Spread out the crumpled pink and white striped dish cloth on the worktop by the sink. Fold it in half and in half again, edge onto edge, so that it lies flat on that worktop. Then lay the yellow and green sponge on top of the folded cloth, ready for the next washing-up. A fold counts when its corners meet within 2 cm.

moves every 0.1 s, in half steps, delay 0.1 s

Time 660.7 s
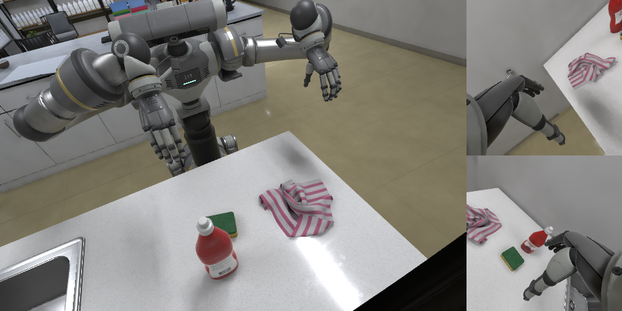C544 R453585351500600500540500408081t513490603i518589604m503590605r489590602l476588586e369571366 L545596406500600500460500592081t513510603i518411604m503410605r489410602l476412586e565595488

hold
Lm500501500
Li498500500m500516499r500509501l500502501
Li497500500m500537488r500536496l502520506
Li496500500m501547468r502554473l505545497
Li497500500m502535463r502543457l506551473
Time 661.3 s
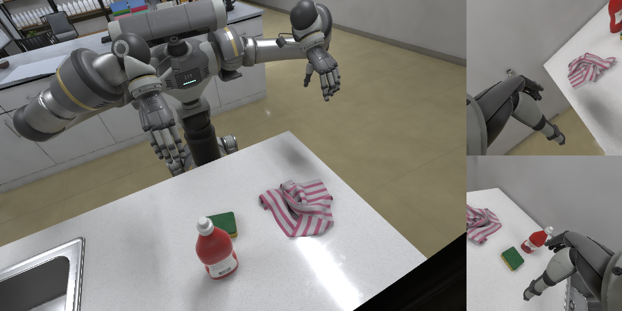C544 R453585351500600500540500408081t513490603i518589604m503590605r489590602l476588586e369571366 L545596406500600500460500592078t513510603i516411604m503429603r489424603l477418589e565595488

Lm501515474r502520462l504532460
L500500500m501504489r501503481
Lm500501495l500500488
Lm500500496r500500498l500500496
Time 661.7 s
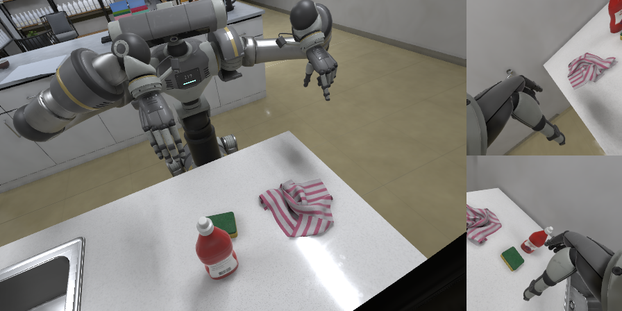C544 R453585351500600500540500408081t513490603i518589604m503590605r489590602l476588586e369571366 L545596406500600500460500592061t513511603i513411604m505463567r492467559l482468554e565595488

Rm500499500 Lr500499497l500500498
Ri498500500m500484499r500491501l500498501
Ri496500500m500463488r500464495l502480506
Ri496500500m501453468r502447473l505455497
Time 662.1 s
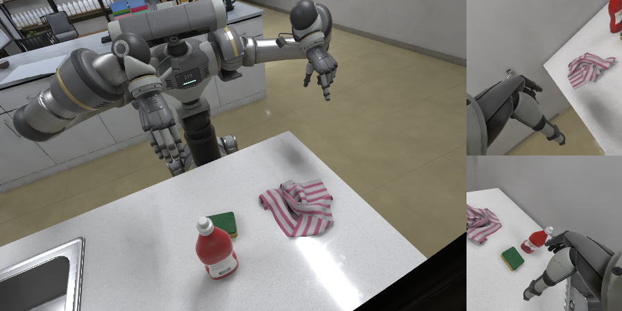C544 R453585351500600500540500408081t513490603i517589604m503579605r489584603l476586587e369571366 L545596406500600500460500592061t513511603i513411604m505463563r492466556l482467550e565595488

Ri497500500m502465463r502457456l506449473
Rm501485473l503468461
Rl502490471
Rm500499495l500500486
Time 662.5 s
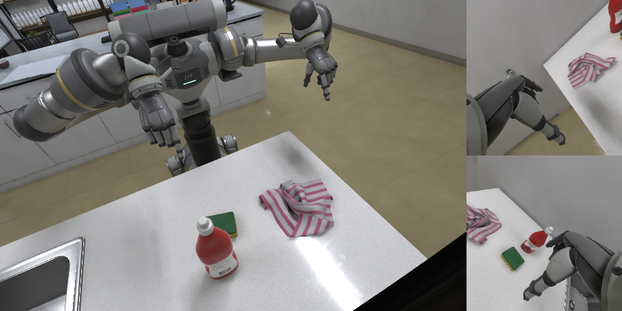C544 R453585351500600500540500408061t513490603i513589604m505537567r491533561l482532558e369571366 L545596406500600500460500592061t513511603i513411604m505463563r492466556l482467550e565595488

Rm500500496r500501496l501501495
hold
R499502501503500500500
R497506503507498498500
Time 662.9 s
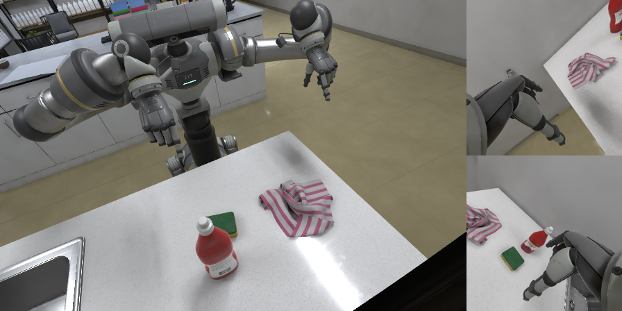C544 R453585351500600500540500408061t513489603i513589604m505537562r491534556l482533550e369571366 L545596406500600500460500592061t513511603i513411604m505463563r492466556l482467550e565595488

R496510504511498497500r500500499e486502503
R496514504514498494500e482500505
R493516507517496494500e480502506
R492518509524496492500e476504508
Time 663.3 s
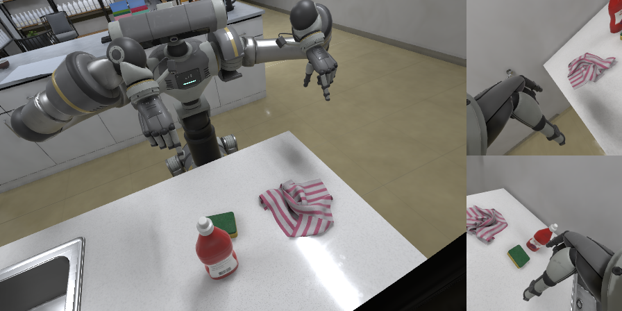C544 R452588352503600509542507409061t513489603i513589604m505537562r491534556l482533550e367571367 L545596406500600500460500592061t513511603i513411604m505463563r492466556l482467550e565595488

R491516513528496488500e471504511
R491516516531498485500e468506511
R491514516535498483500e466508512
R489510517539500479500e461510515
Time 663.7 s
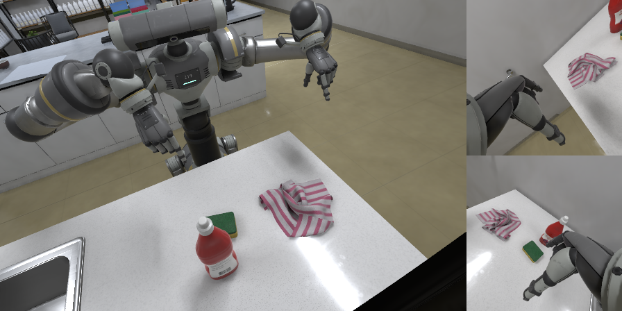C544 R451591355511596527545520413061t513489603i513589604m505537562r491534556l482533550e360572369 L545596406500600500460500592061t513511603i513411604m505463563r492466556l482467550e565595488

R489502517542502473500e458510518
R488494516544506470500e455512521
R488486510546510466500e453512524
R486478503548514460500e449514529
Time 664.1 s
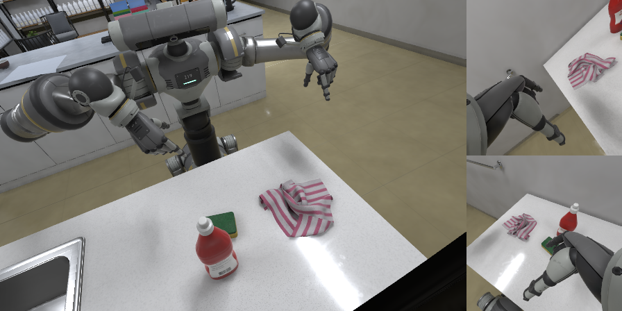C544 R449591360531576557549539422061t513489603i513589604m505537562r491534556l482533550e352574373 L545596406500600500460500592061t513511603i513411604m505463563r492466556l482467550e565595488

R484466493550518456500e449514531
R480456481551524452500e449516534
R478448468552530450500e454514534
R496442466556532449500e470514524
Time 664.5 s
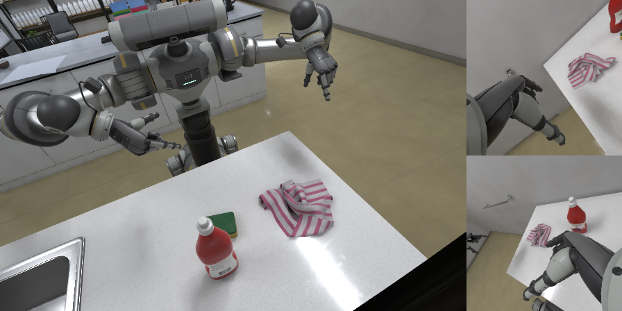C544 R446581358562534571553548430061t513489603i513589604m505537562r491534556l482533550e341577380 L545596406500600500460500592061t513511603i513411604m505463563r492466556l482467550e565595488

R546440480568526451500e505508494
R602446497581520458500e547504462
R633460504589516466500e572502447
R636476504597516473500e583504446
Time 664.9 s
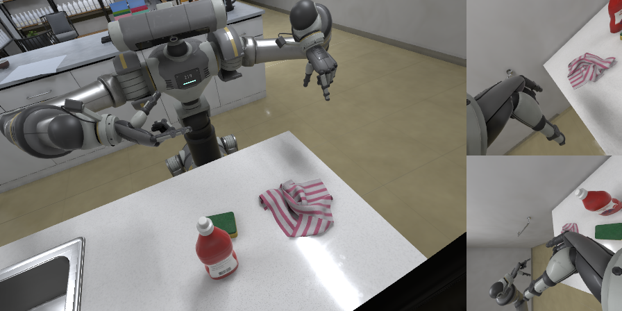C544 R460567354576473559560562450061t513489603i513589604m505537562r491534556l482533550e342579379 L545596406500600500460500592061t513511603i513411604m505463563r492466556l482467550e565595488

R630498501601518483500e589508449
R626526500605520494500e592512455
R622558502605522505500
R615584512604522515500
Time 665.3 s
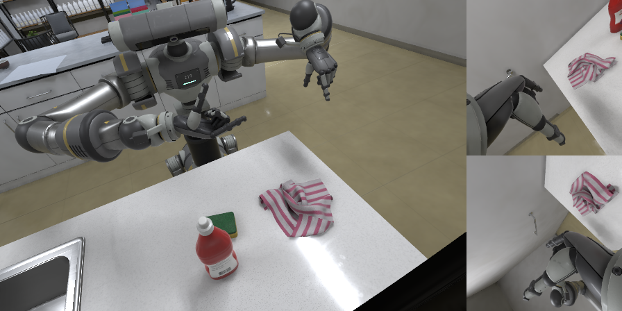C544 R484566352576438518564576489061t513489603i513589604m505537562r491534556l482533550e360580368 L545596406500600500460500592061t513511603i513411604m505463563r492466556l482467550e565595488

R604608529601524524500e598522474
R591628547599524532500e597526481
R570640554597526539500e590526489
R539626537597534539500e573518495
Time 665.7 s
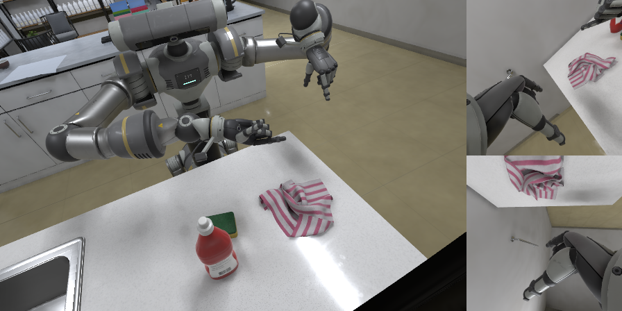C544 R509593356583467455553573544061t513489603i513589604m505537562r491534556l482533550e381585362 L545596406500600500460500592061t513511603i513411604m505463563r492466556l482467550e565595488

R511598505600542534500e548508498
R494572483600550525500e530502500
R484560482598554521500e521500501
R481550494593552518500e517500499
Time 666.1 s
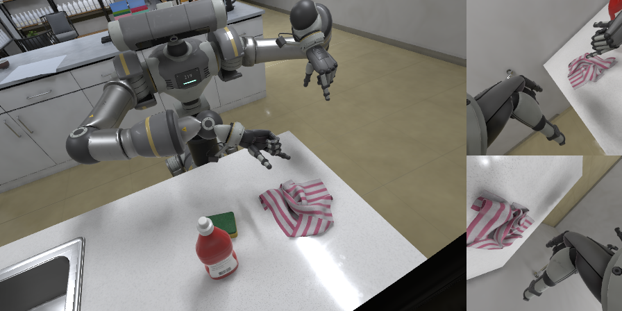C544 R510616356563531428560539570061t513489603i513589604m505537562r491534556l482533550e393588361 L545596406500600500460500592061t513511603i513411604m505463563r492466556l482467550e565595488

R480542503586550520500e516502501
R481536512578548519500e516502501
R484528520571544517500e516500501
R485520522564540519500e514500500
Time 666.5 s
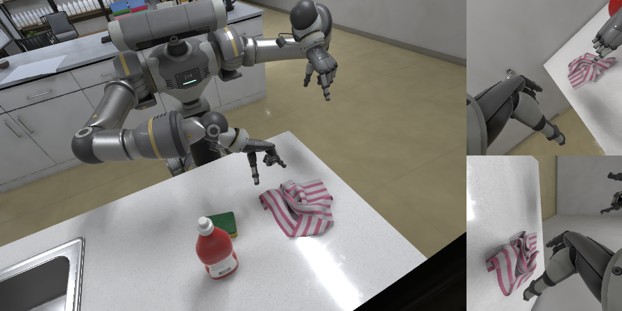C544 R505627358530579447582507557061t513489603i513589604m505537562r491534556l482533550e396589361 L545596406500600500460500592061t513511603i513411604m505463563r492466556l482467550e565595488

R487512523557536518500e513502501
R488508522550530517500e510502501
R488504519541524514500e507500501
R489502515534520513500e503500500
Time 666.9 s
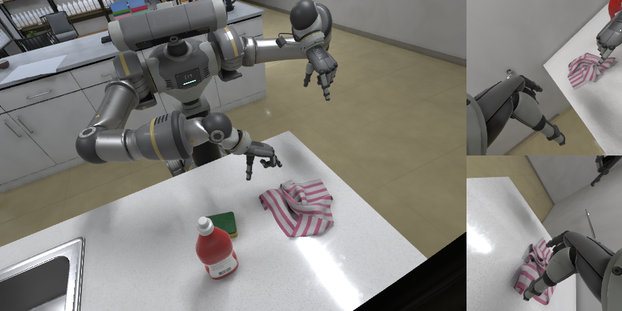C544 R501630364509597479594499535061t513489603i513589604m505537562r491534556l482533550e399589361 L545596406500600500460500592061t513511603i513411604m505463563r492466556l482467550e565595488

R490500510527516509500
R492498509520510508500
R495498506513506507500
R497500503507504504500
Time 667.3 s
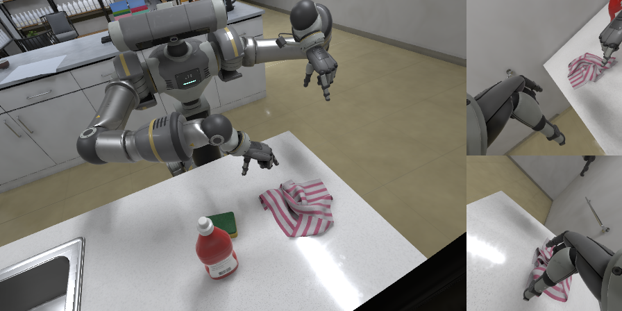C544 R499630367501600498597500525061t513489603i513589604m505537562r491534556l482533550e399589361 L545596406500600500460500592061t513511603i513411604m505463563r492466556l482467550e565595488

R499500501
hold
hold
R503502500499500499500t500503501i500498501 L500510492500506500500t500497501i500502501
R506506503494498497500t500506501i500494501 L499522480500512500500t500494501i500506501
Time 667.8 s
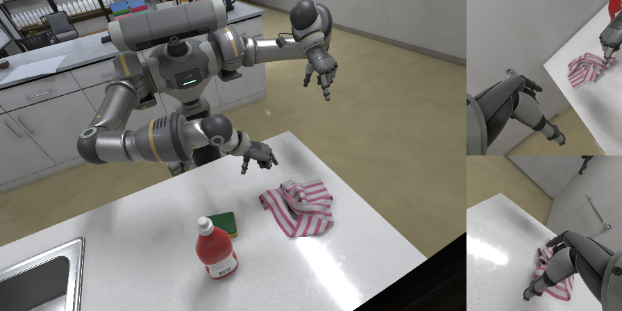C544 R499630367500600500597500524061t513489603i513589604m505537562r491534556l482533550e399590361 L545596406500600500460500592061t513511603i513411604m505463563r492466556l482467550e565595488

R510510504491496497500t500509501i500491501 L500542465500520500500t500491501i500509501
R514512505489494495500t500510500i500490500 L501556452500528500500t500490500i500510500
R516516507487492493500t500510500i500491499 L500564445500534500500t500490500i500509499
R514516505486492495500t500511500i500492500 L500568442500536500500t500489500i500509500
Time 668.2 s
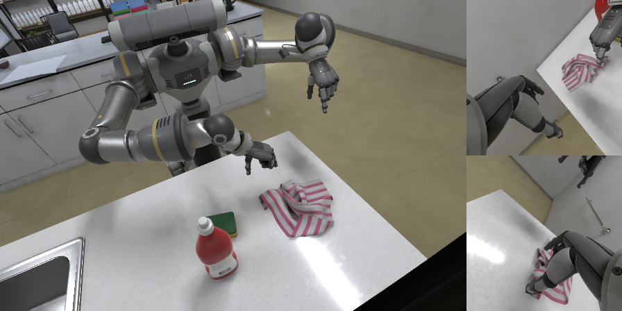C544 R501631368502600494597499526046t513499605i513578606m505537562r491534556l482533550e400590361 L545604399500600500474500597046t513501605i513422606m505463563r492466556l482467550e565599486

R516516504484492493500t500511500i500491500 L499568439500534500500t500489500
R517516505484492493500t500506500i500494500 L500568442499534499500t500495500i500506500
R516518507486494495500t500503500i500496500e510498501 L500570442499536499500t500497500
R516516507487494493500t500503500i500496500 L500568442499536501500t500501500i499500500
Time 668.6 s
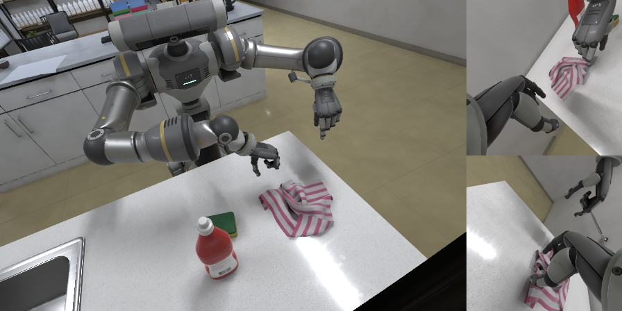C544 R505635368508598483595498532029t513511604i513568605m505537562r491534556l482533550e402592362 L545619386500600501501499600030t513489604i513431606m505463563r492466556l482467550e563608478

R516518507486490492500 L498566443497534500500t500490499i500510499m500500499r500500499l500500499
R516522507484490491500t500499500i500499500 L497564448494534500500t499500500i500502500l501500500
R517524505484488488500t500509499i500490499r500500499l500500499 L496558455493534502500t500496500i500504500l501500500
R517526505487488488500t500501500i500499500r501500500l500499500 L495550462492530503500t500502500i500497500l500500501
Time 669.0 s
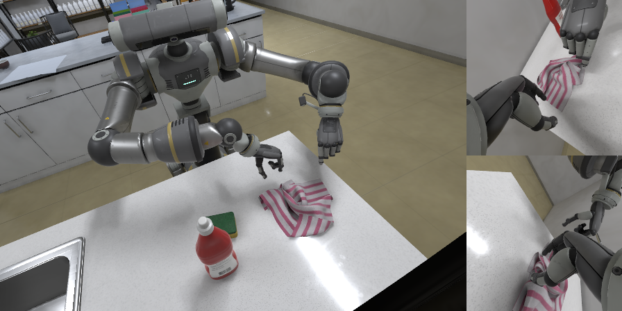C544 R508639369513596474593497538025t513513604i513565605m505537562r491534556l482533550e404593362 L544632375500600499524501597023t513485604i513437605m505463562r492466555l482467550e560616469

R513522504491490489500t500506499i500494499r500500499 L493538472493522502500t500501500m500500501
R509514503494494492500t500498500i500504500r500500501 L497524483496514502500
Rr499500500 L498510493497506500500r500500501
hold
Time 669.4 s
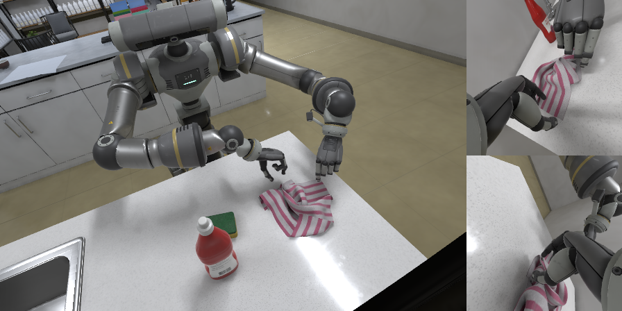C544 R512643370524591467589493546018t513518604i513560605m505537562r492534555l482532550e405597362 L543642367497600494544506590025t512486604i513435605m505463563r492466555l482467551e557620465

R500500500 Ll500500499
L500500500500500500500
R500502500 L500502500
R501510496 L500510500
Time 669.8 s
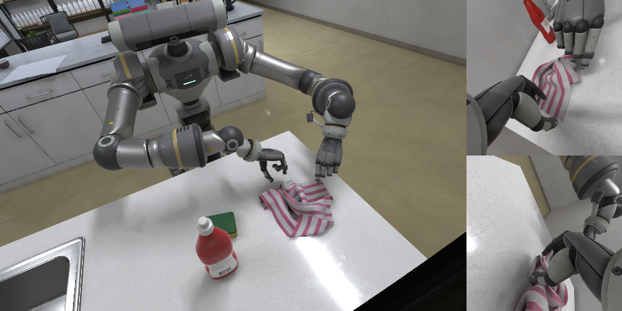C544 R512644370524591467589493546022t513515604i513564605m505537562r491534555l482532550e405597362 L543643367497600494544507589026t512487604i513434605m505463563r492466556l482467550e556620464

R504518490 L500520500503500500500
R508528483 L501532499504500498500
R509532481 L500536497506500497500
R508530483 L499534499
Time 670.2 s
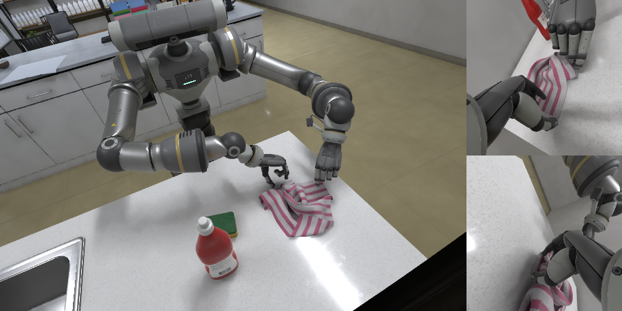C544 R513648367524591467589493546023t513515604i513564605m505537562r491534555l482532550e405599363 L543648367498600496544504589026t512487604i513434605m505463563r492466556l482467550e556622464

R505524486 L500526500
R501522493499500501500 L501522501
R500526494 L500526500
R501526493t502499501
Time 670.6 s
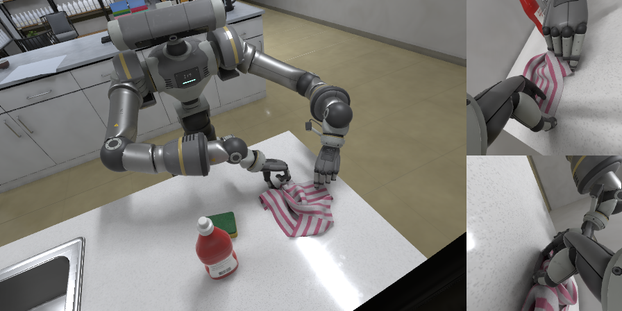C544 R514651366525591466589493546022t511516604i513564605m505537562r491534555l482532550e407602364 L543651367499600496544504590025t512486604i513434605m505463563r492466556l482467550e555623464

L501526499
Lt502501501
Rt504498502
Rt505498502 Lt503502501
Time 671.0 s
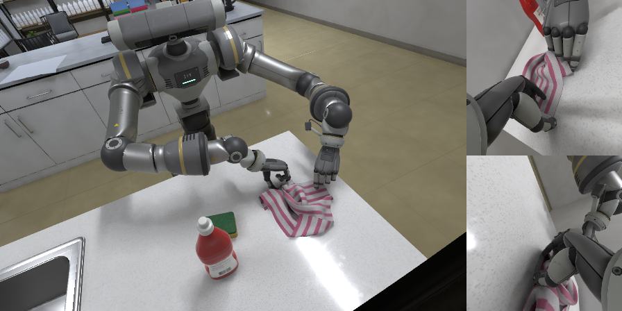C544 R514651366524591465589494545022t510516604i513564605m505537562r491534555l482532550e407602364 L543651367499600497544503590025t511486604i513434605m505463563r492466556l482467550e555623464

R504520490t506498502 L503522497
R502518489 L503518497
R501514490t506498501 L501512499t503502502
R500512492t504501500i500499500 L500510500t502500501i500501500
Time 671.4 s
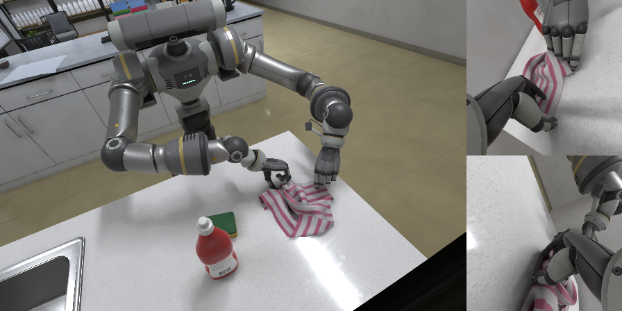C544 R514651366524591465589494545022t511516605i513564605m505537562r491534555l482532550e407601363 L543651367499600498544502590025t512486604i513434605m505463563r492466556l482467550e555623463

R501512493t502501500i499500500e497498500 L500508500t501496500i500505500
Rt501506499i500496500r501500499l500501499 L500510500
R501512496t501509498i501492499m501500497r501500497l501500498 Lt501497500i500502500m500500499r500500499
Rt501510498i501492499l501500498 Lt501492499i500505499m500500498r500500498l500500499
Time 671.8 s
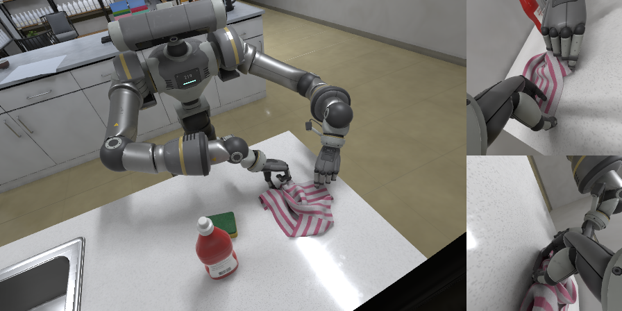C544 R514651365523591466589494545019t512518604i513562605m505537562r492534555l482533550e407600363 L543651367499600497544503590022t512485604i513438605m505463563r492466556l482467550e555623464

Rt502509499i501493499l501500498 Lt501489499i500507499m500500497r500500497l501500498
Rm500500497r500500498l501500498 Lm500500497
Rr500500498l500500498 Lt501490498i501505499m500500497r500500498l501499498
Rt502504500i499498500m500500497r500500498l500500498 Lt500501500i499498501m500500503r500500502l500500502
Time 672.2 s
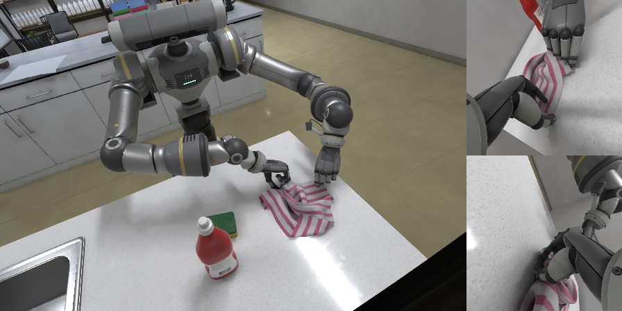C544 R514651365524591466589494546008t511525603i514554604m506537558r492534552l483533547e407601363 L543651367499600497544503590013t512479604i513444604m505463559r492466553l483467548e555623464

Rt502506499i499497499m500500497r499500498l500500498 Lt500499501i499499501
Ri500497499r499500498 Lt500501501m500500503
Rt503506499i501497500m500500498r500501498l500501498 Lt501495500i501506499m500500499r500500499l500500499
Ri500498500m500501498 Lt501492498i501509498m500500497r500500497
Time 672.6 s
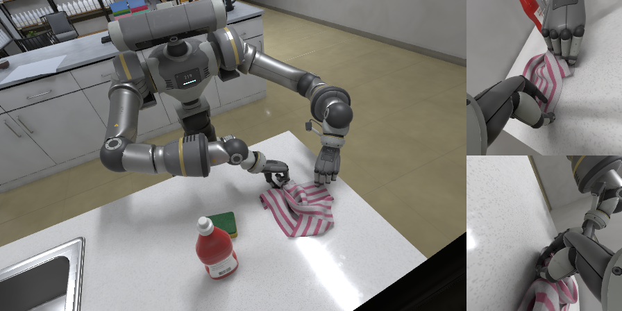C544 R514651365524591466589494546003t511528603i514551603m506537554r492533549l482533545e407601363 L543651367499600497544503590012t513478604i513444605m505464562r492466555l482467550e555623464

Rr500501499 Ll501500498
Rt502504500i500498500r500501499l500501499 Lt500492498m500500497r500500498l501500498
Ri500498500 Lm500500497r500500498
Ri500497500 Lt500497500i500502500r500500498l500500498
